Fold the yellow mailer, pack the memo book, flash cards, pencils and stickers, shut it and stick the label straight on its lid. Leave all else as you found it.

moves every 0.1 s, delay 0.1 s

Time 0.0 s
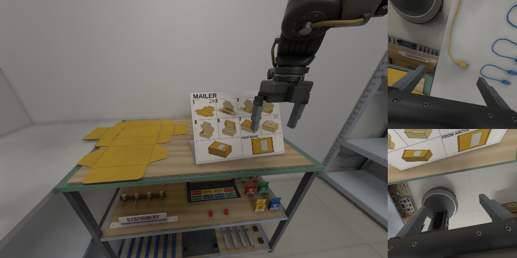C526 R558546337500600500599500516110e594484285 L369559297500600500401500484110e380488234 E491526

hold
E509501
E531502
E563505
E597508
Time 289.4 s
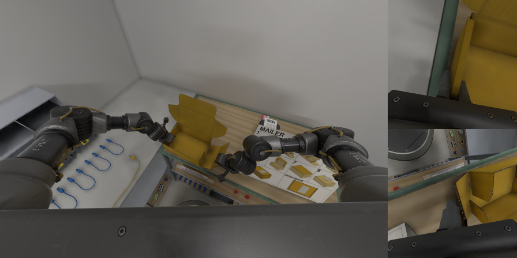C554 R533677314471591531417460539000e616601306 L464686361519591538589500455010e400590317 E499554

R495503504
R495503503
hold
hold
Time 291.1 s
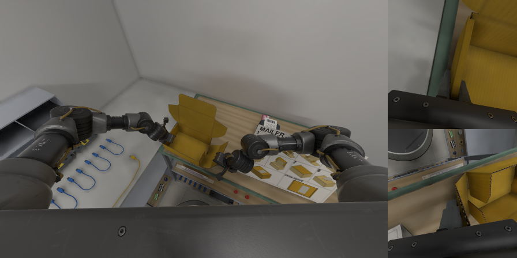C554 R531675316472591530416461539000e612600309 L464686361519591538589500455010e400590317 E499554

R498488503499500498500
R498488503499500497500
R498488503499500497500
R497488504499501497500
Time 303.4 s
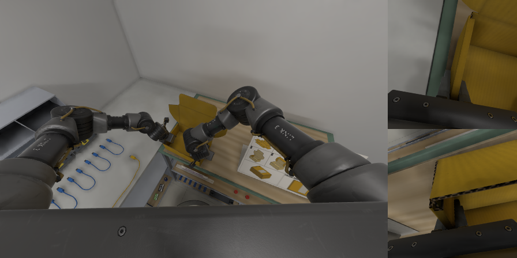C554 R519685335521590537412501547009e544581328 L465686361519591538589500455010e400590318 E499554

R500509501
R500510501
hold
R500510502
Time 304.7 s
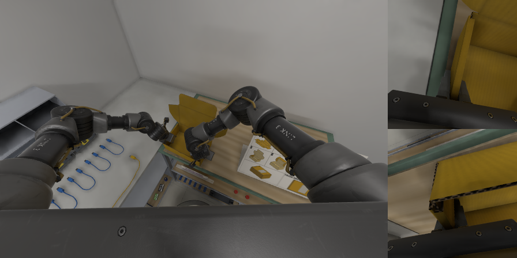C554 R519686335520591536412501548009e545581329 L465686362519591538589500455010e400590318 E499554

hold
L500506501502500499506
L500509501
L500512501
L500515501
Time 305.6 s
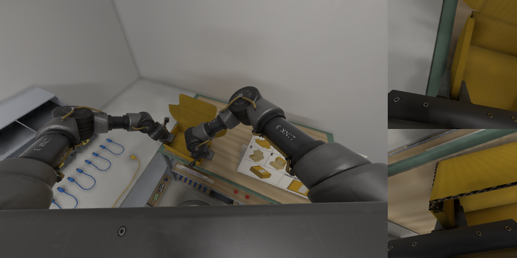C554 R519686336520591536412501548009e545581329 L465687362519591537589500454010e401590319 E499554

L500518502
L500518502
hold
L500519502
hold
hold
L500518502
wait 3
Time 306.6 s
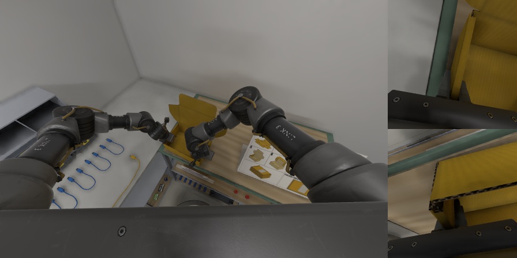C554 R519686336520591536412500548009e545581330 L464687362518591536589500454010e401590319 E499554

R500508503 L500515502
R500505503 L500512502
R500502503 L500509502
R501499504 L501506503
R503499508 L502505506504499498500
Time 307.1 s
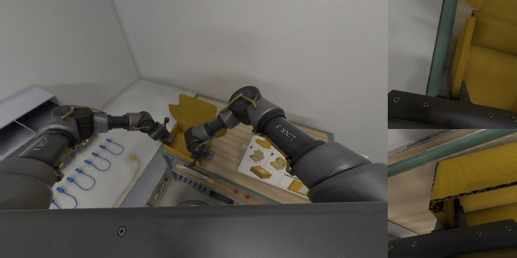C554 R519686334520591536412500548009e545581328 L465686361518591537589500455010e401590317 E499554

R506500513503499498500 L504505509504498499500
R509501516502498499500 L506506511503497499500
R510501516501498499500e513501502 L506506511502497499500
R509501516501498499500 L506506512502497500500
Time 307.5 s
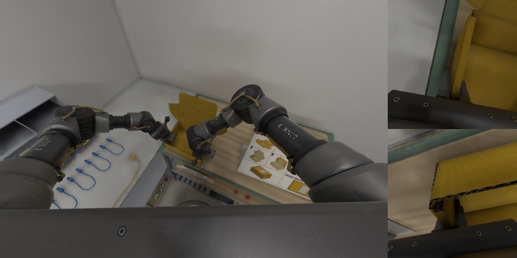C554 R522685339519591538410500545009e549580329 L466686364518590539591500458010e403591318 E499554

R508501515501498499500e514505501 L506506511502498500500
R507501515 L505506511502497500500
R506501514501499499500e514506500 L505506509
R505502511 L504507507502498499500
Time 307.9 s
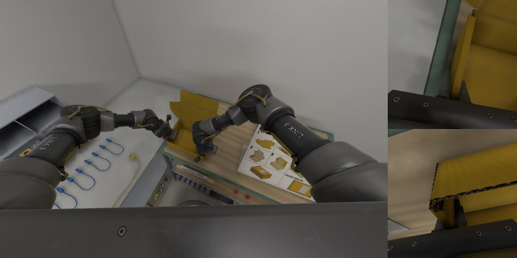C554 R524685344518591538409501542009e553580330 L468686367517591539592500460010e406591319 E499554

R503503505501500499500e507509498
L501508502
hold
hold
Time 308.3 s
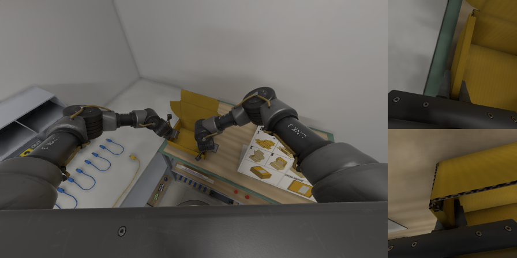C554 R525686345518591538409501541009e557583330 L469686368516591539592500461010e408591320 E499554

L500501501500500500500
hold
hold
hold
L500500500500500500500
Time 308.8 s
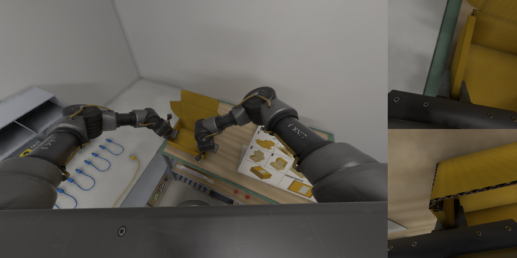C555 R525685345518591538409501541009e557582329 L469686367516591538592500461010e407591319 E499554

hold
hold
hold
hold
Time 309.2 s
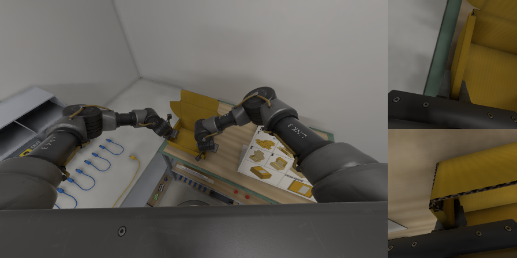C555 R525685345518591538409501541009e557582329 L469686367516591538592500461009e407591319 E499554

R501503501502501499523 L500500500500500500522
hold
hold
hold
hold
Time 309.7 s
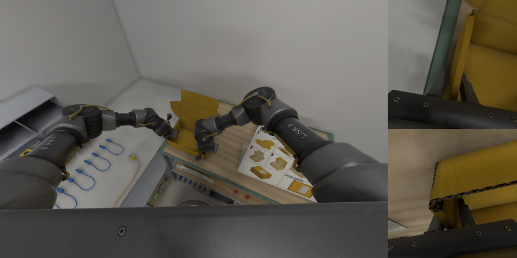C555 R525685345518591539409500541032e557582329 L468686367516591538592500461031e407591319 E499554

hold
R499497497 L499495498503499500500
R496485492 L498487494504499499500
R493474487 L496477489
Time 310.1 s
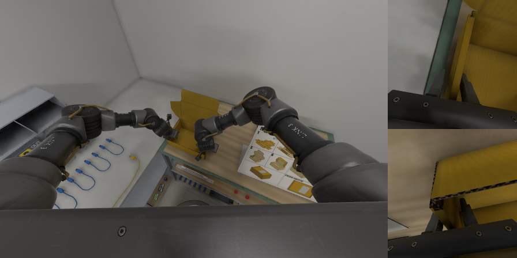C555 R525685345518590539409501542032e557582329 L468685367516590540592501461031e407591319 E499554

R492468485e485474505 L495470486
R494468485500500500500e479464505 L493467484
R495468487e477459504 L493467485
R499468489499502501504e484459503 L490467485498501501500
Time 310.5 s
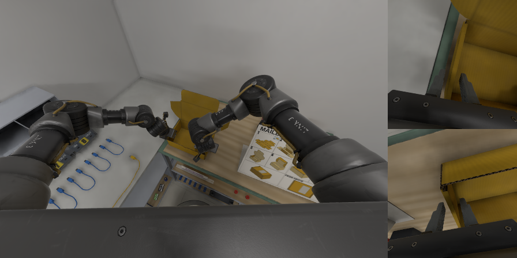C555 R522671339518590540409500541032e551569331 L466672361517590541592500461031e398583318 E499554

R505466491498506502500e495456504 L484466485496501502500
R511465492496509504508 L479466485495501503500
R513464493496509504500 L476468484494500503500
R513465493496509505504 L476469484493500503500
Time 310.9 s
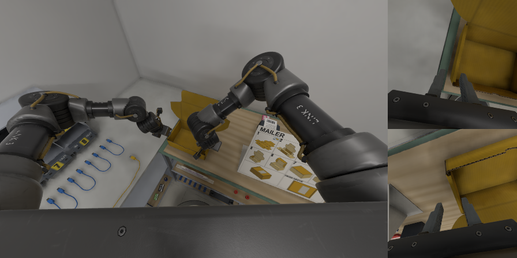C555 R525658335517592535413498550040e553555333 L458660355515592536592501460031e391574318 E499554

R512465494496509505500e521464500 L476468485493501503500
R512465494496510505504 L475467485493501503500
R513465494496510504500e523461496 L474466484493501503500
R513465494496510505504 L476465484493500503500
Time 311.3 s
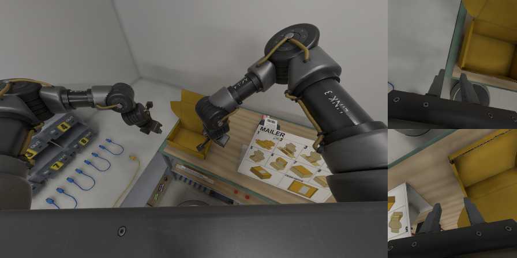C555 R530643333515595528421495561048e562540332 L449646349512595528591501459031e384562315 E499554

R514466494495509505500 L476466484493500503500e486468492
R514465494495509505504 L481473488494500503500
R513466494496509504500 L490486494
R511467495496510505504 L497497498
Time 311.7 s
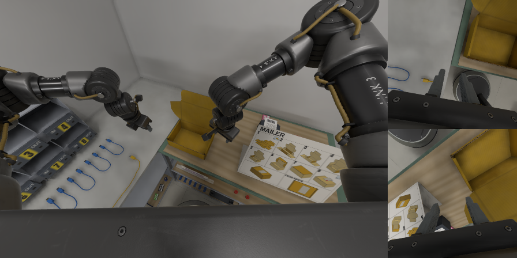C554 R535630330512597521429493570056e573528330 L441636344509597522591501459031e380553313 E499554

R510466495496510505500 Le500495500
R508473496497508504500
R505485497
hold
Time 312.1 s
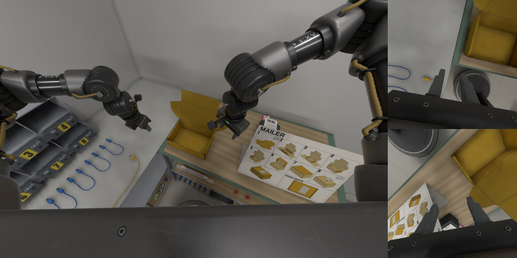C555 R538620329509598517437492578060e583520325 L441636344509597521591501459031e380553313 E499554

hold
hold
hold
hold
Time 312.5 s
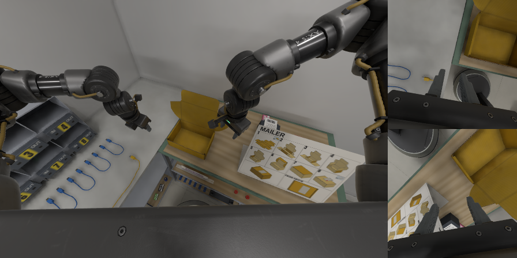C555 R538620329509598516437493577060e583520325 L442636344509597521591501459031e380552312 E499554

R501500498 L501499500
hold
hold
hold
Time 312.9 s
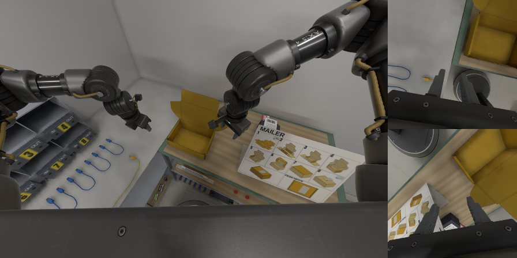C555 R538620328509598516437493577060e583520325 L442636344509597521591501459031e380552313 E499554

R520496501499504501505
R542491501498508502510
R556489501497511503500e565495476
R557490501497511504509
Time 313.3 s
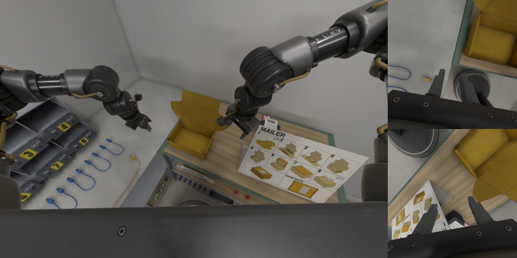C555 R551617329508599513444493583070e599519320 L442636344509597521591501459031e381552312 E499554

R556491502497511503500
R555490502498511503505
R554489502498511502500e554503462 L498500500
R554489502498511502505
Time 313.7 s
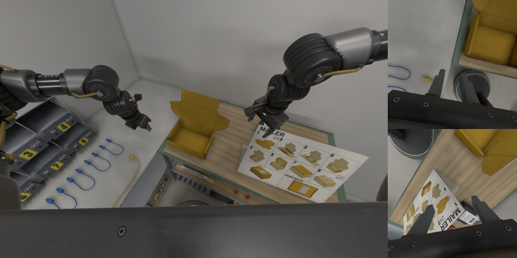C555 R572613329505599509457494590080e622520307 L442636344509597521591501459031e380552313 E499554

R555489502497511503500
R557491501497511503500
R558495500498511502500e536511461
R557500499499510500504
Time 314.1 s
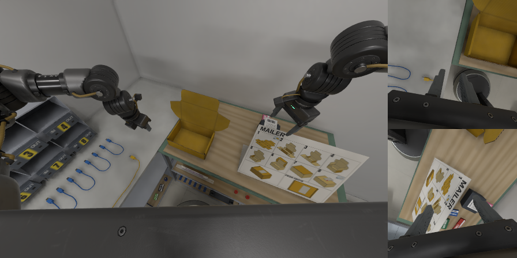C555 R594610330502600505471496596085e638524291 L441635344509597521591501459031e380552313 E499554

R556502499499510500500
R556502499499510500500
R555502499499510500500
R556503498499510500504e516512474
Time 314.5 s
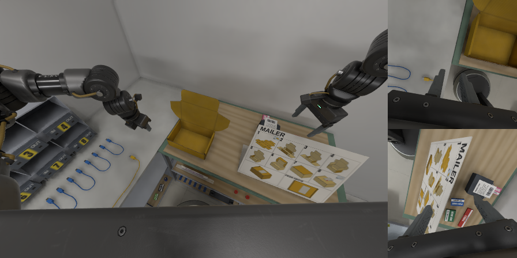C555 R616610330501600503484497599089e648531279 L442635344509597521591501459031e380552313 E499554

R557503497499510500500
R556502498500509500500e510505479
R557501498499509499500
R556501498499510499503
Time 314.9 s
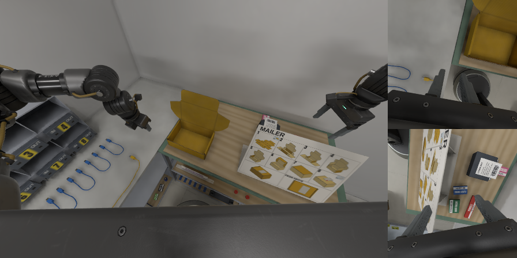C555 R638612329500600502497498600093e653534270 L441636344509597521591501459031e380552313 E499554

R556502497499510500500
R556502498500510500500
R558502499499510499500e498497502
R559502499499510499504
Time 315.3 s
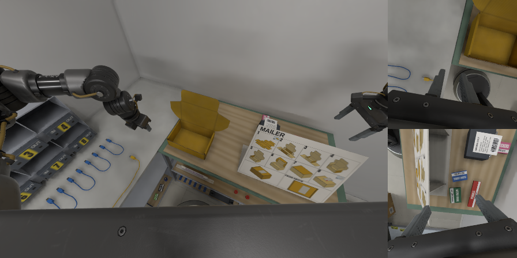C555 R659613327499600500511500599096e654535268 L441636344509597521591501459031e380552313 E499554

R558501499499509499500
R553501498499509499500
R536501499
R516499501
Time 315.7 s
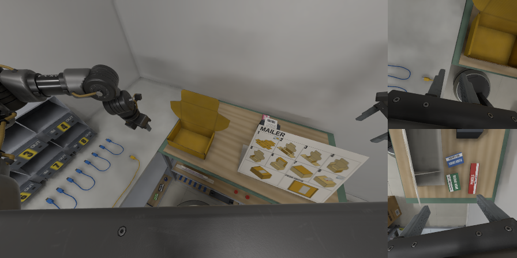C555 R679614326498600499522501598100e651535274 L441635344509597521591501459031e380552313 E499554

hold
hold
R499499500
hold
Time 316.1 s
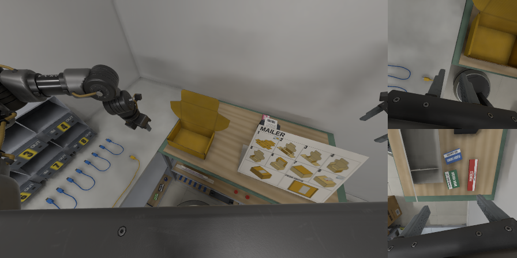C555 R680613326499600499522501598100e651535275 L442635344509597521591501459031e380552313 E499554

R501500499500501500500
R502500496 L500500500 B501500503
R503500494 L497500498 B502500507
R502500495 L494500497500499500500 B502500509
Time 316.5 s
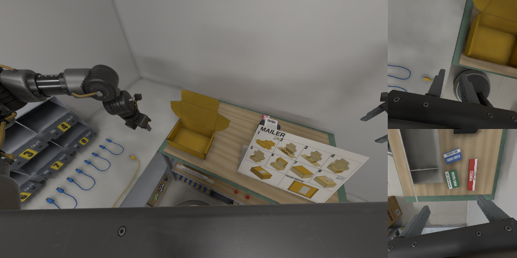C555 R680613325499600499523501597100e651535274 L441635344509597521591501459031e380552313 E499554

L494500498 B501500507
R500499497500501500500 L498500500
R503500494 L503500501
R505501492 L506499501500501500500
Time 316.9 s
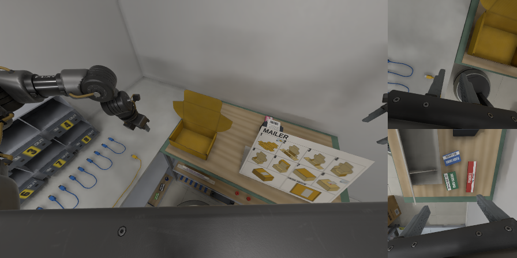C555 R681613324499600499524501597100e653535272 L441635343509597521592501460031e380552312 E499554

R504501493500501500500 L505499501
R502500496 L503500502
hold
hold
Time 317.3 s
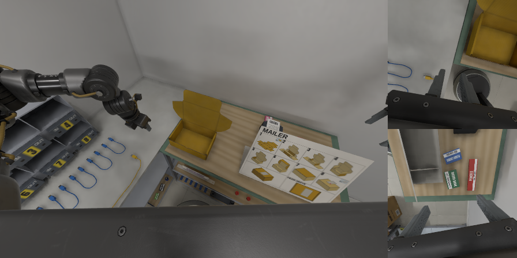C555 R682613322499600499524501597100e653536270 L442635344509597521591501459031e380552313 E499554

L499500499
hold
hold
hold
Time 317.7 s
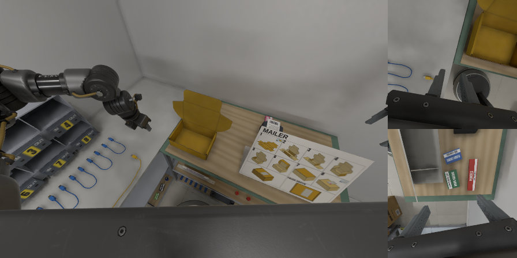C555 R682613322499600499524501597100e653536270 L442635344509597521591501459031e380552313 E499554

hold
L499501500
hold
R500500500 L500501500
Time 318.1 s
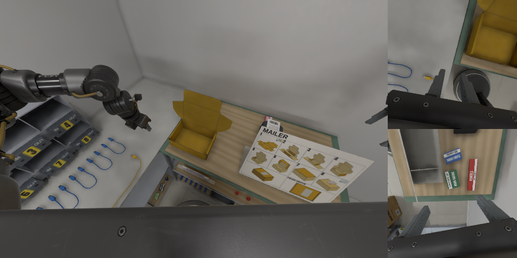C555 R682613322499600499524501597100e653536270 L441636344509597521591501459031e380552313 E499554

hold
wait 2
R501516501500500500503
R502532502499500500495e500517507
R503543502
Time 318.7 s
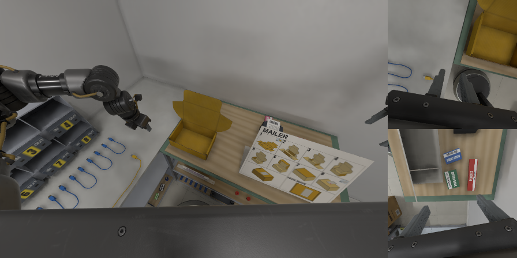C554 R682617322499600499524501597103e653539272 L442636344509597521591501459031e380553313 E499554

R503541504499500500492e499524512
R502541505499500500500 L500500500
R500542504499500500497
R499542503e497526513
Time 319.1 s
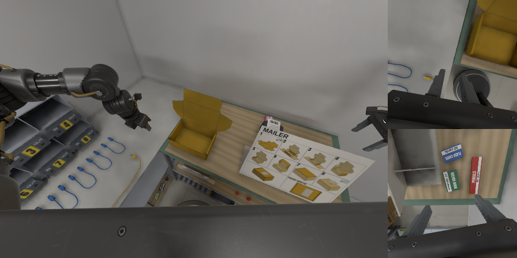C555 R683633323499600497524503597089e652546277 L441635344509597521591501459031e380552312 E499554

R500541503499499500500
R501543501
R501542502499500501500e493528514
R501525502
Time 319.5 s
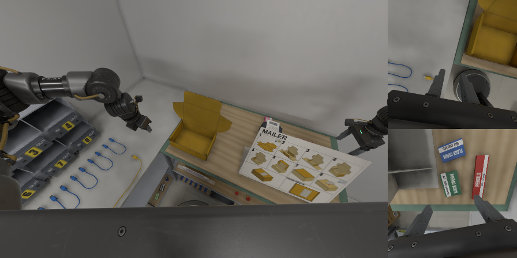C555 R683652324499600495524505597089e650559283 L441638344509597521591501459031e380554313 E499554

R501510501500500500503
hold
R499499499
R499499499500500500495
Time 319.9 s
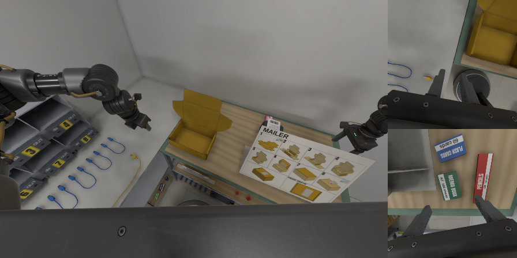C555 R684654325499600495524505597092e649559284 L441635344509597521591501459031e380552312 E499554

hold
hold
hold
hold
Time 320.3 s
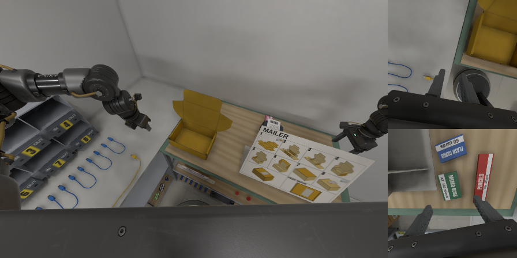C555 R683654325498600495524506597087e649559284 L441635344509597521591501459031e380552312 E499554

hold
hold
hold
R500499500
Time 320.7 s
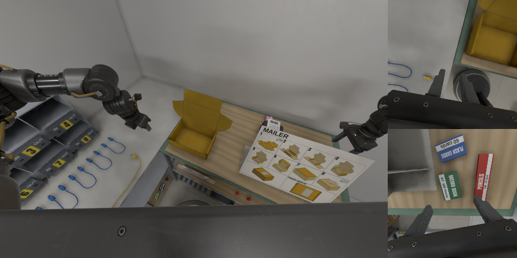C555 R683654325499600495524506597087e649559284 L441635344509597521591501459031e380552313 E499554

hold
R500499500
hold
hold
R500500499
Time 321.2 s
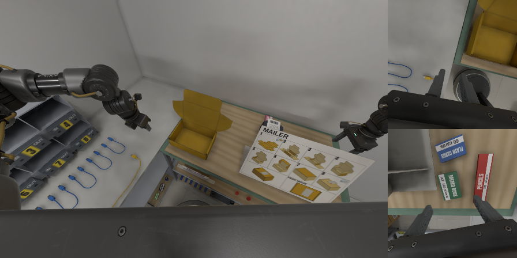C555 R683653325499600495524506597087e649559284 L441635344509597521591501459031e380552313 E499554

R501500496 B501500502
R503500492500501500500 L498500499 B503500506
R504500489 L495500497500499500500 B504500511
R504499486500502500500 L491500497500498500500 B506500515
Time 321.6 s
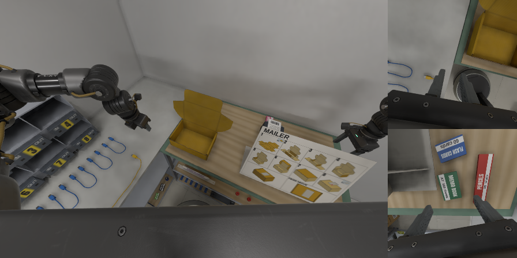C555 R684654322498600495525506597087e650559282 L441635344509597521591501460031e379552312 E499554

R505499481 L491500496500498500500 B507500517
R508499475500503500500 L491500496500498500500 B509500520
R511500470500503500500 L494500496 B509500522
R512500467500504500500 L495500497500499500500 B510500523
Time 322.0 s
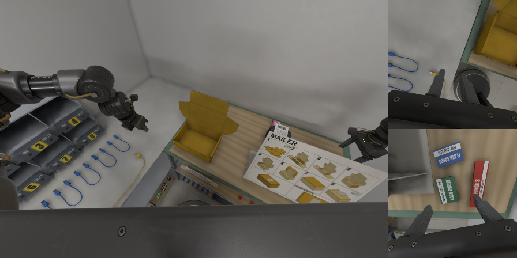C555 R687653314498600495528505596087e654558273 L438635342508597521592501462031e377552310 E499554

R513500463500504500500 L497500499500499500500 B510500522
R513500463500504500500 B509500521
R513500463500504500500 L501500501 B508500519
R511500465500504500500 L503500500500501500500 B507500516
